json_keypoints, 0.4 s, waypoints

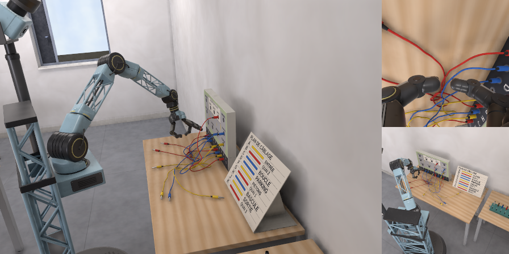R 792 232 80, 13 -29 -95, 94 -28 22, 16, tips 0 -21 158, 30 125 157, 0 19 160, -30 119 162. Base. Camera -82 -1439 888, 45 81 -37, 86 -51 -7
{"arm": {"points": [775.8, 266.1, 193.7, 775.1, 236.7, 76.0, 808.9, 226.6, 83.8], "thumb": [0.0, -20.9, 157.9], "index": [30.3, 124.6, 156.8], "middle": [0.0, 18.5, 159.8], "ring": [-30.3, 119.5, 161.6]}, "base": [0.0, 0.0, 0.000]}

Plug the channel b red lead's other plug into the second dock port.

{"arm": {"points": [770.2, 295.1, 199.5, 756.2, 279.9, 79.8, 776.2, 250.0, 86.9], "thumb": [0.0, -21.1, 157.5], "index": [30.3, 124.0, 157.2], "middle": [0.0, 18.0, 160.2], "ring": [-30.3, 121.4, 159.5]}}
